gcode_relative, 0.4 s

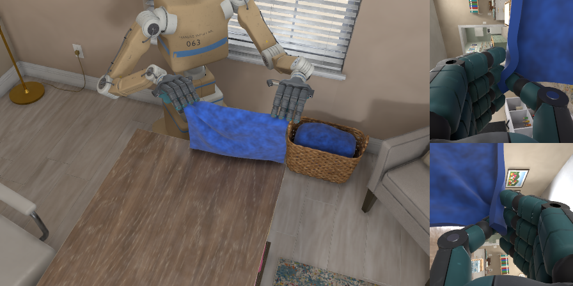R 592 -298 1060, 99 10 11, -11 0 99, 0, tips 0 -13 180, 43 8 183, 14 8 183, -14 8 183, -43 8 183. L 861 -13 1099, 67 -73 -13, -9 9 -99, 0, tips 0 17 180, 43 -4 183, 14 -4 183, -14 -4 183, -43 -4 183. Camera 1728 -751 2145, -61 31 -73, 45 89 0

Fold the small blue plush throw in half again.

T1 G91 G1 X19.5 Y-20.4 Z-29.3 A0.1 B3.8 C-7.0 S0.0
T2 G91 G1 X20.8 Y-20.8 Z-30.1 A0.3 B-0.4 C4.8 S0.0
